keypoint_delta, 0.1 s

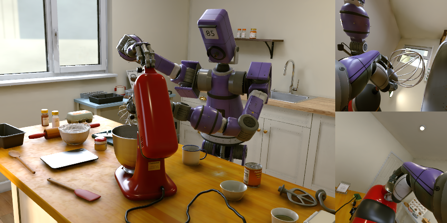R -61 123 1186, 31 72 -62, 24 -69 -68, 28, tips 15 20 124, 23 63 125, 4 63 124, -11 43 55. L -126 301 1314, -68 20 -71, 57 75 -34, 42, tips 13 -18 124, 22 -79 125, 4 -71 124, -13 -73 122. Base. Camera 587, 1 23 97, 100 -3 0

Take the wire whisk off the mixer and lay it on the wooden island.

R501503500504489490497509510t508533490i498483493m502483491r500500500 L516491503491499510509519494t502472494i499518497m501504499r501503500 B500500500
